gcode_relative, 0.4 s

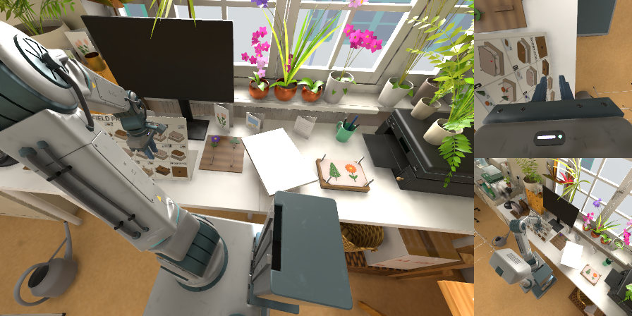R 331 -306 223, 0 0 -100, -6 100 0, 24. Base. Head -80 53. Camera -64 77 774, 10 -60 -80, -99 -17 0

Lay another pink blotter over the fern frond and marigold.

M100 (base) 121.3 -0.1 -0.1
